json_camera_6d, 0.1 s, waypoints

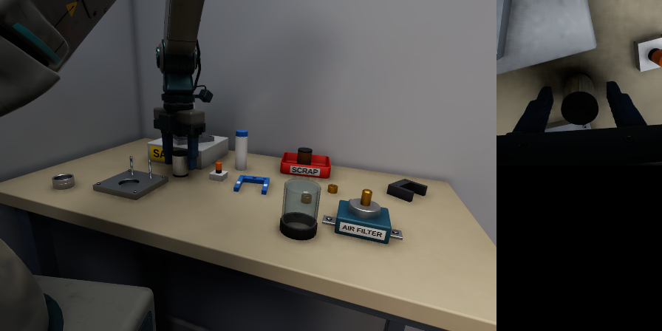R -156 -10 680, -4 95 32, 86 19 -47, 60. Camera 1109, 4 -95 -32
{"arm": {"position": [-0.156, -0.010, 0.680], "rotation": [0.502, -0.255, 0.826, 0.864, 0.190, -0.467], "gripper": 0.060}}

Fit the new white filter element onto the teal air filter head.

{"arm": {"position": [-0.156, -0.010, 0.679], "rotation": [0.502, -0.256, 0.826, 0.864, 0.190, -0.466], "gripper": 0.000}}
